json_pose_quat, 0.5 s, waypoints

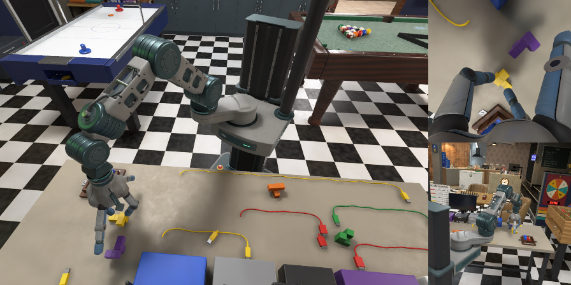R 654 -116 68, 9 5 -99, 49 -87 0, 33, tips 0 -26 157, 124 0 138, 0 26 158, -124 0 138. Base. Camera 748 293 695, -59 -37 -72, -54 84 1
{"arm": {"position": [0.654, -0.116, 0.068], "rotation": [0.014, -0.965, -0.255, -0.053], "gripper": 0.033, "thumb": [0.000, -0.026, 0.157], "index": [0.124, 0.000, 0.138], "middle": [0.000, 0.026, 0.158], "ring": [-0.124, 0.000, 0.138]}, "base": [0.000, 0.000, 0.000]}

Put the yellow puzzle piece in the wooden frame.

{"arm": {"position": [0.653, -0.118, 0.041], "rotation": [0.014, -0.966, -0.254, -0.051], "index": [0.124, 0.000, 0.139], "middle": [0.000, 0.026, 0.157]}}
